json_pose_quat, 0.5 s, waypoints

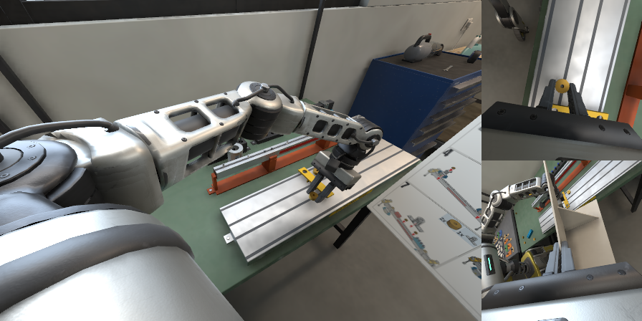R 509 -234 384, -8 70 -71, 77 -42 -49, 3. L 497 122 58, -35 14 -93, 32 95 2, 25. Base. Head 43 43. Camera 101 56 507, 54 50 -68, 68 -73 0
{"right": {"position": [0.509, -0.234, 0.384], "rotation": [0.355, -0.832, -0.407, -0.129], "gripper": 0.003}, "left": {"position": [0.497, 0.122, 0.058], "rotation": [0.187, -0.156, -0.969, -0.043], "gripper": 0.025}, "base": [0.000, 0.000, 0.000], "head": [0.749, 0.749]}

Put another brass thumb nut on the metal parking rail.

{"right": {"position": [0.508, -0.234, 0.385], "rotation": [0.357, -0.831, -0.406, -0.128], "gripper": 0.000}, "left": {"position": [0.507, 0.121, 0.040], "rotation": [0.180, -0.161, -0.969, -0.044], "gripper": 0.000}}
